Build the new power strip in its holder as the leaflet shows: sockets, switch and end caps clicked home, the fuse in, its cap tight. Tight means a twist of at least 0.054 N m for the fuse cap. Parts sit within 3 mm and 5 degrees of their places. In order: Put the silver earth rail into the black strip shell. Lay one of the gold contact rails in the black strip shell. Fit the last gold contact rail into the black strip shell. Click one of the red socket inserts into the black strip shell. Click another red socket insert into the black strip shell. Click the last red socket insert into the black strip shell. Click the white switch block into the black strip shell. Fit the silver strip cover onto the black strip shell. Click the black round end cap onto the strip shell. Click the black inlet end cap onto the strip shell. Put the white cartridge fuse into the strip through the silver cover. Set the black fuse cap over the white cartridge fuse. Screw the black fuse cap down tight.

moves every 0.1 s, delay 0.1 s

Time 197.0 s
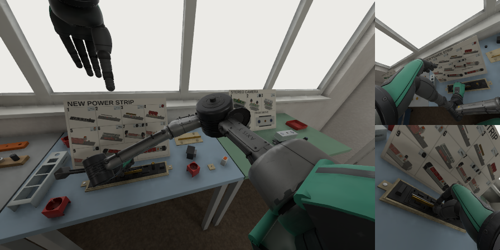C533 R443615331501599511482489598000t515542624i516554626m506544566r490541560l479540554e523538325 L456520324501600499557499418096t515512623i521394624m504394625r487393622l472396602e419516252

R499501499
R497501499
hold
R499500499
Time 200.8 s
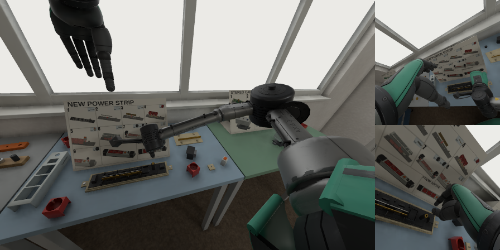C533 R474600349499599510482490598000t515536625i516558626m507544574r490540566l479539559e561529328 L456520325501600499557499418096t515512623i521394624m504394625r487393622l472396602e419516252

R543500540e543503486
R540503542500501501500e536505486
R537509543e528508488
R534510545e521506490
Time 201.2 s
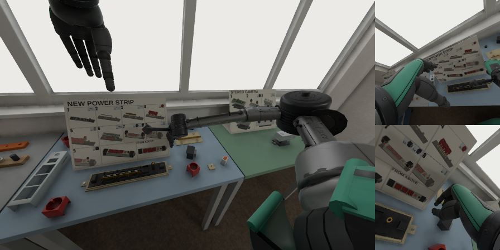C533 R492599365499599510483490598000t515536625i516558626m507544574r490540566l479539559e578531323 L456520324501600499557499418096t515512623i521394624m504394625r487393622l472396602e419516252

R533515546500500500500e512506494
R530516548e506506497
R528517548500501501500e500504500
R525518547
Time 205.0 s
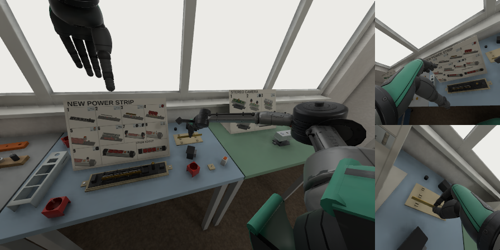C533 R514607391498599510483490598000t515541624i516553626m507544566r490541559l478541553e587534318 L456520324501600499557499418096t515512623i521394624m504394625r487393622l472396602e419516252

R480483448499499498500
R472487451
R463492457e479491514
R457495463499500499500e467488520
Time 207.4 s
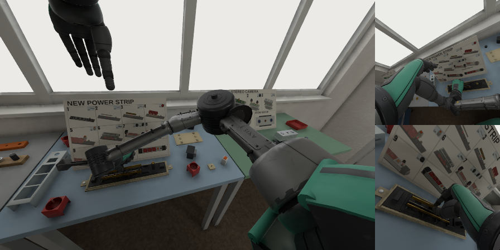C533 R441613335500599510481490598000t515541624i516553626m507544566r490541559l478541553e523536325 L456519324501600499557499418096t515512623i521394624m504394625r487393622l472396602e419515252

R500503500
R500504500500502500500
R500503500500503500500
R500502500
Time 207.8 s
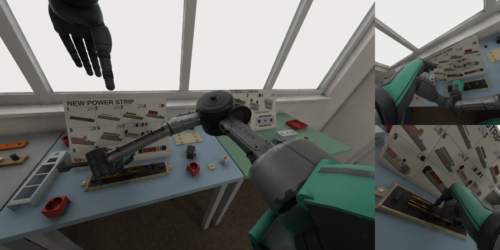C533 R441614335500599511483490598000t515541624i516553626m507544566r490541559l478541553e523537325 L456519324501600499557499418096t515512623i521394624m504394625r487393622l472396602e419516252

R500501500500500500500
hold
R500501500501499499500
R498501499
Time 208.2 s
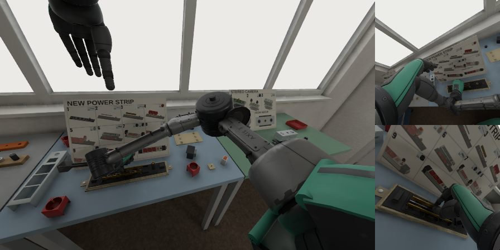C533 R441614335501599511483489598000t515541624i516553626m507544566r490541559l478541553e522537325 L456519324501600499557499418096t515512623i521394624m504394625r487393622l472396602e419516252

R497501499
R498501499500500499500
Rt503507498
hold
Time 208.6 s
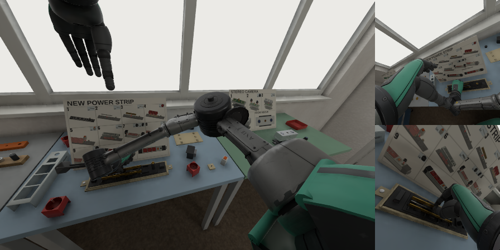C533 R440614335502599511482489598000t515541624i516553626m507544566r490541559l478541553e521538324 L456519324501600499557499418096t515512623i521394624m504394625r487393622l472396602e419516252

hold
hold
R502497500499500502500
R503494500499499503500
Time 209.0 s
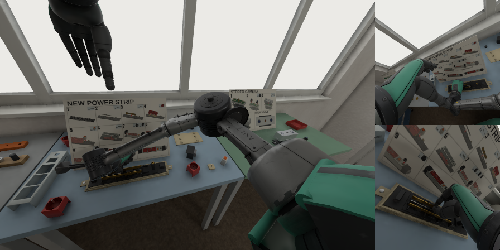C533 R441614335501599511482490598000t515541624i516553626m507544566r490541559l478541553e522537325 L456519324501600499557499418096t515512623i521394624m504394625r487393622l472396602e419516252

R503494501
hold
hold
hold
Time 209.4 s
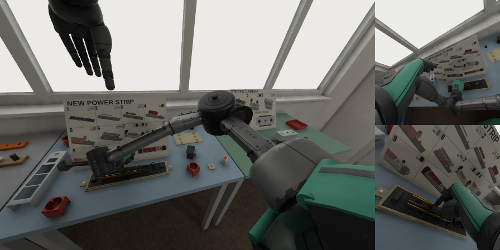C533 R441613335499599510482490598000t516541624i516553626m507544566r490541559l478541553e524537325 L456519324501600499557499418096t515512623i521394624m504394625r487393622l472396602e419516252

R500500500499498500500
R500500500499496499500
R501501500
R500503500
R500504500500502500500
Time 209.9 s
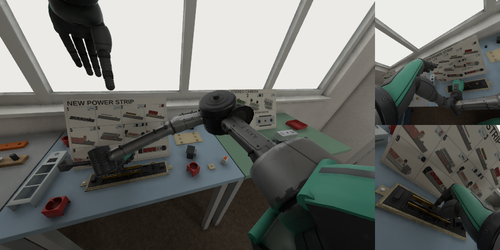C534 R441613335500600510478491597000t516541624i516553626m507544566r490541559l478541553e525537325 L456519324501600499557499418096t515512623i521394624m504394625r487393622l472396602e419515251

R500503500500503500500
R500502499
R500501499500500500500
R500501500501499499500
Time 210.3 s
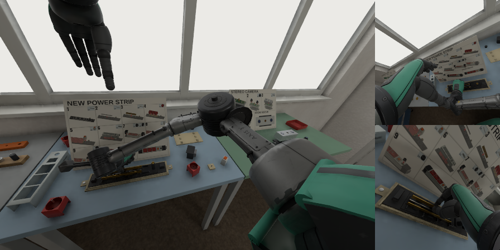C533 R441614335500600510481491598000t515541624i516553626m507544566r490541559l478541553e524538325 L456519324501600499557499418096t515512623i521394624m504394625r487393622l472396602e419516252

R500501500
R498501499
R497501499500500499500
hold
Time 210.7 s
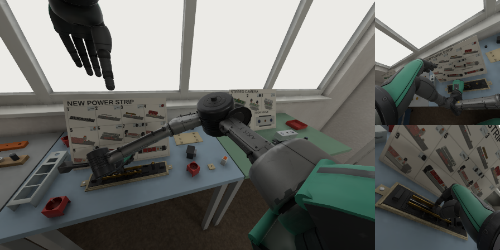C533 R441614335501599510480490597000t515541624i516553626m507544566r490541559l478541553e523538325 L456519324501600499557499418096t515512623i521394624m504394625r487393622l472396602e419516252

hold
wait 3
Rt501503499i501496499
Rt501500500i500499500
Rt500499500i500501500
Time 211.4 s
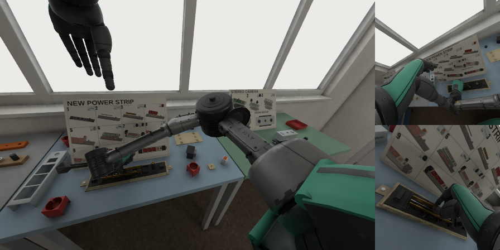C533 R440614335501599510480490597000t515541624i516554626m507544566r490541559l478541553e522538325 L456519324501600499557499418096t515512623i521394624m504394625r487393622l472396602e419516252

Rt500498500i500501499
Rt500497500i500502499
Rt500496500i499503500
Rt500495500i499504500
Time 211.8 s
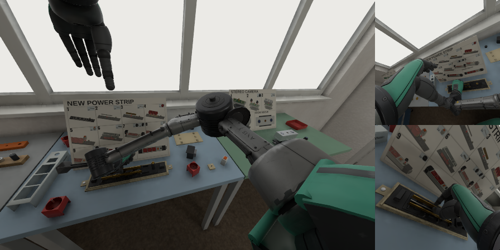C533 R440614335501599510480490597000t515540624i516556625m507544566r490541559l478541553e522538325 L456519324501600499557499418096t515512623i521394624m504394625r487393622l472396602e419516252

Rt501495500i500502500
Rt500498500i500501500m500500502r500500502l500500501
Rl500500502
Rm500500502
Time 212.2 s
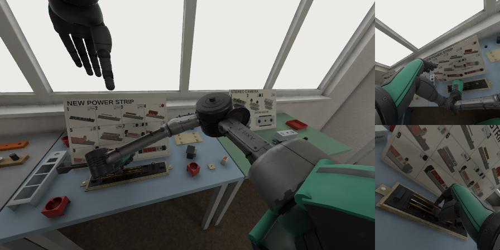C534 R441615335502599510480490597000t515536624i516559626m507544567r490541560l478541554e522538325 L456519324501600499557499418096t515512623i521394624m504394625r487393622l472396602e419516251

Rm500500502r500499502
Rt500499501l500499501
Rt500501501i500497500m500500506r500499505l501499504
Rt500504500i501494500l501499504
R500499500t500505500i501494500
Rt500506500i501494500
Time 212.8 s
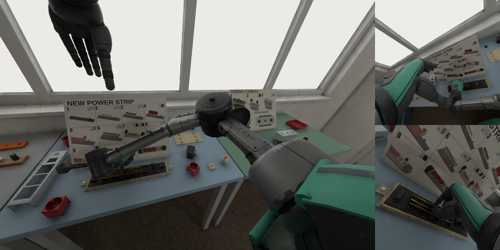C533 R440615335502599510480490597000t515538625i516555626m507544574r490540566l479539559e522538325 L456519324501600499557499418096t515512623i521394624m504394625r487393622l472396602e419516252

Rt500502499i500497499
Rt501505497i501493497m500500498r500500498l500500499
Rt501506497m500500497r500500497l500500497
Ri501497499m500500497
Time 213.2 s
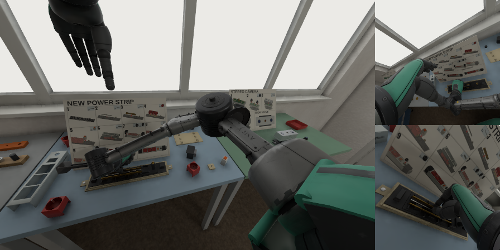C533 R440614335502599510480490597000t515538625i517551625m507544574r490540566l479539559e522538325 L456519324501600499557499418096t515512623i521394624m504394625r487393622l472396602e419516252

R501499500m500500497r500500497l501500497
R502499500m500500497r500500497
hold
R502500500m500500497r500501498l500501498
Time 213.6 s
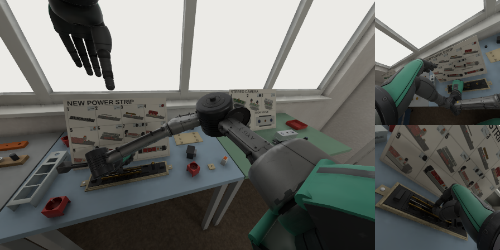C533 R441614335501599510480490597000t515538624i517550625m507544570r491540562l479539556e523538325 L456519324501600499557499418096t515512623i521394624m504394625r487393622l472396602e419516252

hold
hold
Ri500499499m500500499r499501499
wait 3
R500500502
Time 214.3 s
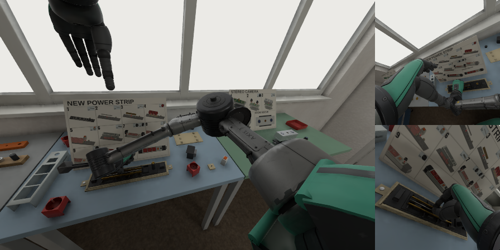C533 R441614335501599510480490597000t515538624i517550625m507544567r490541560l479540554e523538325 L456519324501600499557499418096t515512623i521394624m504394625r487393622l472396602e419516252

Re498497499
R500500502
hold
R500500500
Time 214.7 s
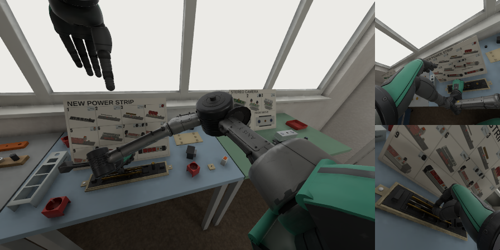C533 R441615336501599510480490597000t515538624i517550625m507544567r490541560l479540554e523537325 L456520324501600499557499418096t515512623i521394624m504394625r487393622l472396602e419516252

hold
hold
Rt501504499
Rt500501500i500501500
Rt500499500
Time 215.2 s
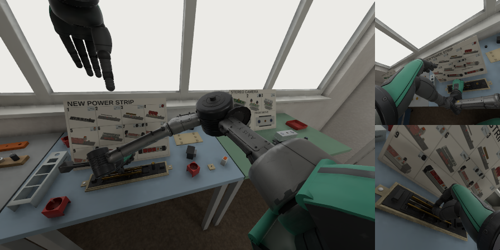C533 R441615336502599510480490597000t515538624i517550625m507544567r490541560l479540554e523537325 L456520324501600499557499418096t515512623i521394624m504394625r487393622l472396602e419516252

Rt500499500i500502501
Rt500498500i499505502
Rt500497500i499506502
Rt500494500i498510501m500500503r500500502l500500502
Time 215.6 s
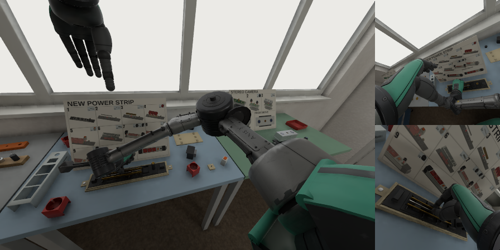C533 R441615336501599510480490597000t515536625i517551625m507544567r490541560l479540554e523537325 L456520324501600499557499418096t515512623i521394624m504394625r487393622l472396602e419516252

Rt500496500i499507500m500500505r500499504l500499504
Ri499505499m500500506r500499505l500499504
Rr500499503
Rt500498500i500502499m500500503r500500502l500500502
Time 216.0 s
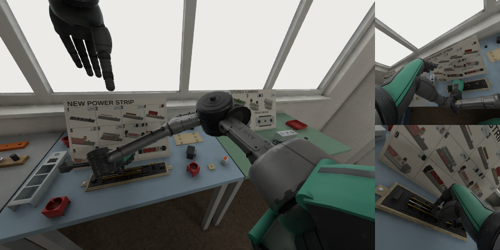C533 R441615336501599510480490597003t515532625i516557627m507544571r490540563l479539557e523537325 L456520324501600499557499418096t515512623i521394624m504394625r487393622l472396602e419516252

hold
Rr500500501
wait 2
R500500500t500498500
R499500501
Rt500497500
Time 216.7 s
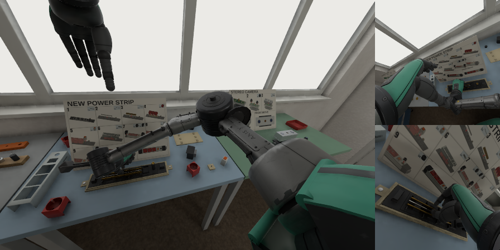C533 R441615336501599510480490597005t515532624i516559626m507544574r490540566l478539559e523537325 L456520324501600499557499418096t515512623i521394624m504394625r487393622l472396602e419516252

R499499501t499498500
hold
hold
Rt500501500
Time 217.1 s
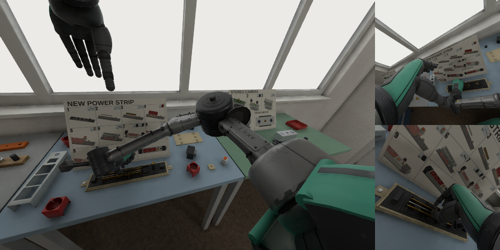C533 R441615337502599510480490597006t515530624i516559626m507544574r490540566l478539559e523537325 L456520324501600499557499418096t515512623i521394624m504394625r487393622l472396602e419516252

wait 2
R500500501t501503500
Rt500504500
R500500502
hold
Rt500502500
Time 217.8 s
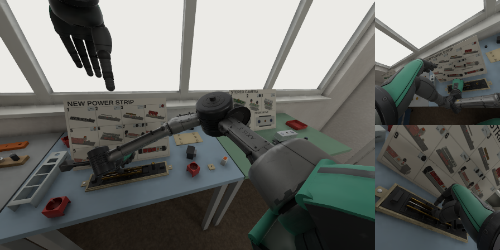C533 R440615337502599510480490597003t515533624i516559626m507544574r490540566l478539559e523537325 L456520324501600499557499418096t515512623i521394624m504394625r487393622l472396602e419516252

R500500501t500503500
hold
hold
Rt500504499
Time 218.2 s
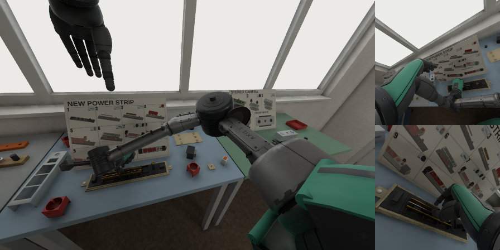C533 R440615337502599510480490597003t515533625i516559626m507544574r490540566l478539559e523537325 L456520324501600499557499418096t515512623i521394624m504394625r487393622l472396602e419516252

R500500500
R501499499
R501498498t500504499
R501496498t500504499
R501495497
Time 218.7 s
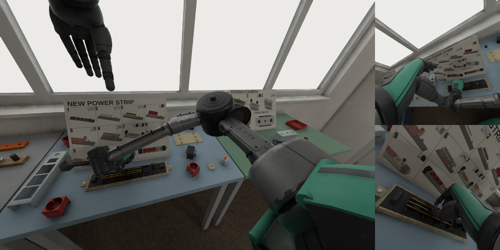C533 R441614337502599510480490597001t515536624i516559626m507544574r490540566l478539559e523537325 L456520324501600499557499418096t515512623i521394624m504394625r487393622l472396602e419516252

R501493496t500499500
R501494497
R500496499
Rt500499500
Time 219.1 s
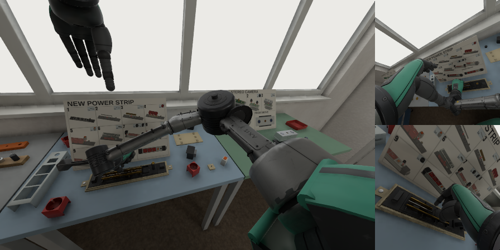C533 R441612336501599510480490597000t515536624i516559626m507544574r490540566l478539559e523536325 L456520324501600499557499418096t515512623i521394624m504394625r487393622l472396602e419516252

hold
hold
R501499497t500494500i499505499
R501499495t500489500i499511499
R501499494t500489501
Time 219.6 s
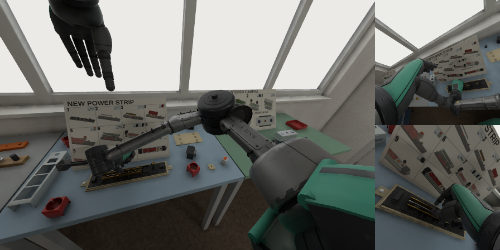C533 R441612335502599510480490597005t515532624i516561625m507544574r490540566l478539559e523536325 L456520324501600499557499418096t515512623i521394624m504394625r487393622l472396602e419516252

R501499494t500493500
R501500495
R501501497
R501502498
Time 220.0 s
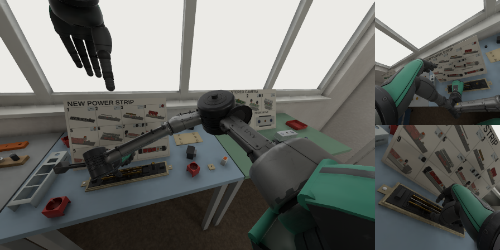C533 R441612333501599510480490597019t515523624i515570625m507544574r490540566l478539559e523536325 L456520324501600499557499418096t515512623i521394624m504394625r487393622l472396602e419516252

R501502499
hold
R500500500
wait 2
R500502500
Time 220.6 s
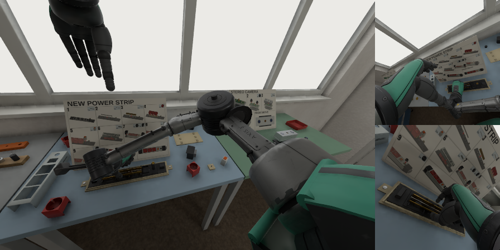C533 R442613333502599510480490597019t515523624i515570625m507544574r490540566l478539559e523537325 L456520324501600499557499418096t515512623i521394624m504394625r487393622l472396602e419516252

R500504501
R500506501
R499505502
R499503502
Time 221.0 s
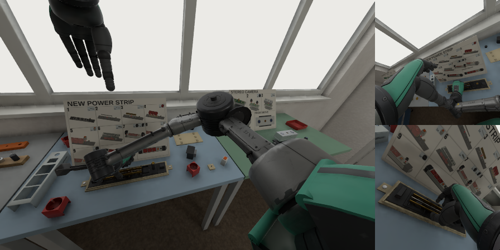C533 R442614333502599510480490597019t515523624i515570625m507544574r490540566l478539559e523538325 L456520324501600499557499418096t515512623i521394624m504394625r487393622l472396602e419516252

R499500502
hold
R500499502
hold
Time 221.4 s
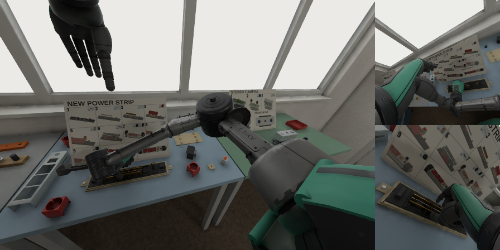C533 R441615334502599510480490597019t515523624i515570625m507544574r490540566l478539559e523538325 L456520324501600499557499418096t515512623i521394624m504394625r487393622l472396602e419516252

R500500501
hold
hold
hold
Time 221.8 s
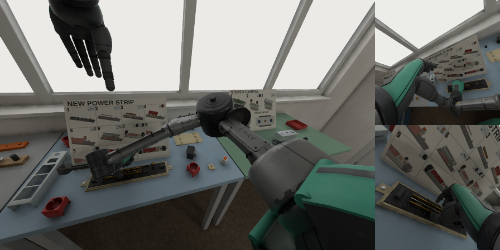C533 R441615334502599510480490597019t515523624i515570625m507544574r490540566l478539559e523538325 L456520324501600499557499418096t515512623i521394624m504394625r487393622l472396602e419516252

R500499500
R499499501
hold
R500500500
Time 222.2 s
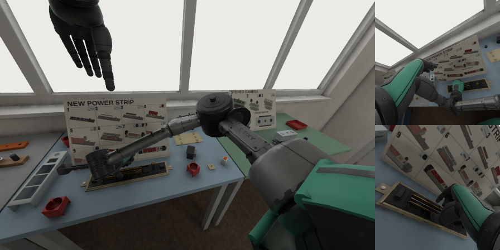C533 R441615335502599510480490597019t515523624i515570625m507544574r490540566l478539559e523538325 L456520324501600499557499418096t515512623i521394624m504394625r487393622l472396602e419516252

hold
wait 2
R500498499
R501497498
R501494497e499494500
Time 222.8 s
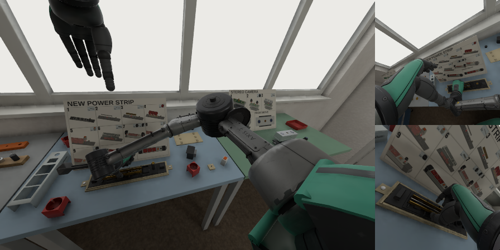C533 R441615334502599510480490597019t515523624i515570625m507544574r490540566l478539559e523538325 L456520324501600499557499418096t515512623i521394624m504394625r487393622l472396602e419516252

R501493496
R503494491
R505497486
R505499485
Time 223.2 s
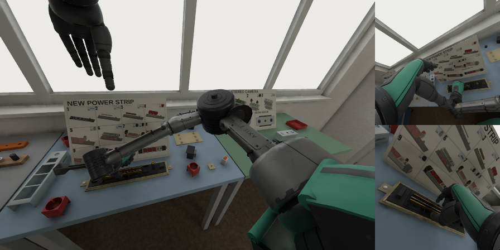C533 R442612332501599510480490597019t515523624i515570625m507544574r490540566l478539559e523536325 L456520324501600499557499418096t515512623i521394624m504394625r487393622l472396602e419516252

R503501488
R502502494
R501504498
hold
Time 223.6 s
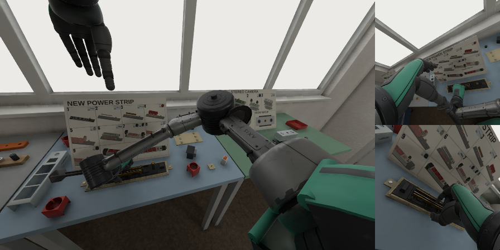C533 R443613328501599510480490597019t515523624i515570625m507544574r490540566l478539559e523536325 L456520324501600499557499418096t515512623i521394624m504394625r487393622l472396602e419516252

hold
hold
R500502499
R500504500
R500505500
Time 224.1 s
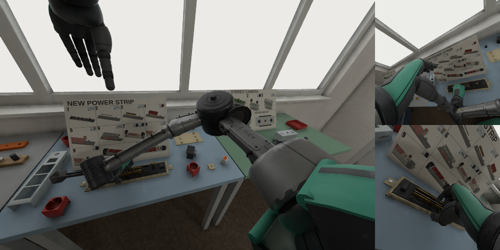C533 R443614328501599510480490597019t515523624i515570625m507544574r490540566l478539559e523537325 L456520324501600499557499418096t515512623i521394624m504394625r487393622l472396602e419516252

R500503500
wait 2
R500500500
R500501500
hold
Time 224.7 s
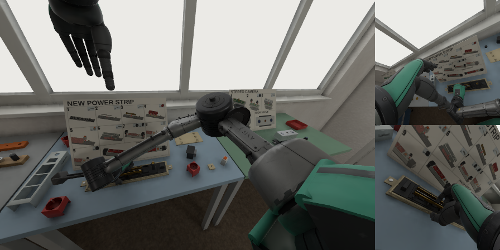C533 R443615328501599510480490597019t515523624i515570625m507544574r490540566l478539559e523538325 L456520324501600499557499418096t515512623i521394624m504394625r487393622l472396602e419516252

hold
hold
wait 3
R500501499
hold
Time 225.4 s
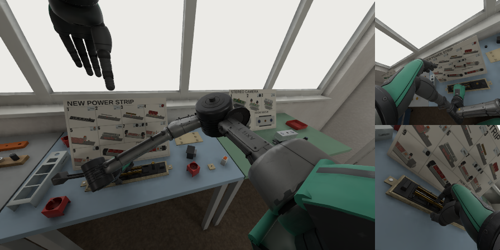C533 R443615328501599510480490597019t515523624i515570625m507544574r490540566l478539559e523538325 L456520324501600499557499418096t515512623i521394624m504394625r487393622l472396602e419516252

hold
hold
hold
Ri500500501
R501501500
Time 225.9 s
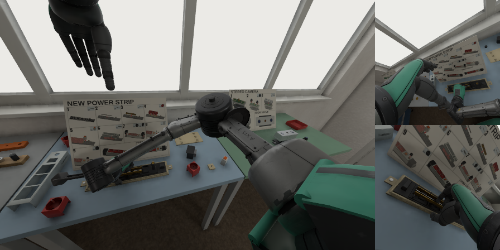C533 R443616328501599510480490597019t515523624i515570625m507544574r490540566l478539559e522538325 L456520324501600499557499418096t515512623i521394624m504394625r487393622l472396602e419516252

hold
hold
hold
R501489500e501491500
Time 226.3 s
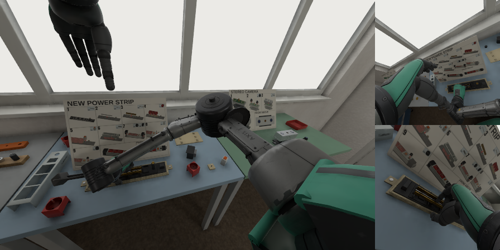C533 R443616328501599511480490597019t515523624i515570626m507544574r490540566l478539559e522538325 L456520324501600499557499418096t515512623i521394624m504394625r487393622l472396602e419516252

R501477500
R500471500
R500475500
R500485500i500500499
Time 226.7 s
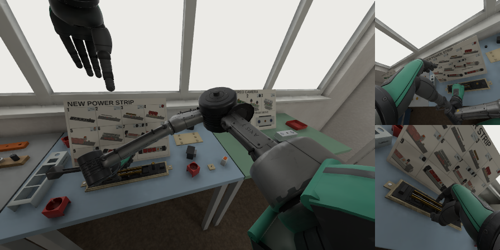C533 R443607328501599510480490597019t515523624i515570626m507544574r490540566l478539559e524533325 L456520324501600499557499418096t515512623i521394624m504394625r487393622l472396602e419516252

hold
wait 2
R500499500
Rt500499501i500502501m499500501
Rt500492502i501511502m499501511
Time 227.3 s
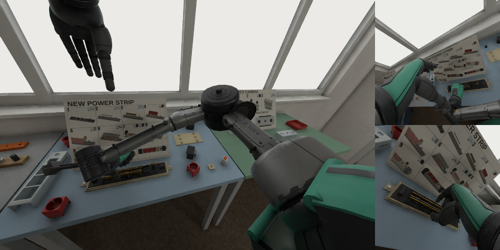C533 R443605328501599510480490597020t515523624i515571625m506544575r490540566l478539559e525533325 L456520324501600499557499418096t515512623i521394624m504394625r487393622l472396602e419516252

Rt500480502i502519502m498510532
Rt500471499i505526500m498539546
Rt501474497i506523497m501560536
Ri506514497
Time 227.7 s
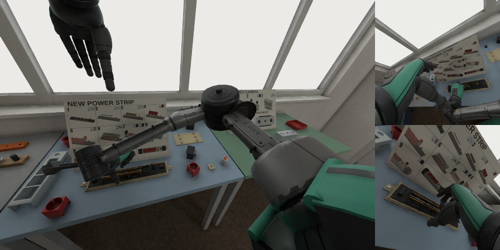C533 R443605328501599510480490597069t515498626i519597627m504568619r490540566l478539559e525533325 L456520324501600499557499418096t515512623i521394624m504394625r487393622l472396602e419516252

Rm502526501
hold
hold
R486495490499500500500t500505501i500494501m500494500
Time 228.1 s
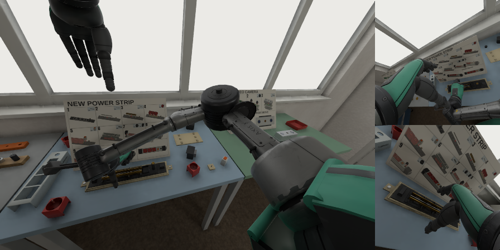C533 R443605328501599510480490597096t515488623i523605624m506606625r490540566l478539559e525533325 L456520324501600499557499418096t515512623i521394624m504394625r487393622l472396602e419516252

R472491480498500500500t500510501i500488501m500488500e473499490
R460493472498500501500t500513501i500488500m500487500e462501484
R456498469497500501500t499513500i500490499m500487500e458505479
R455502467497500501500t499512500i500489500m500488500e458509475
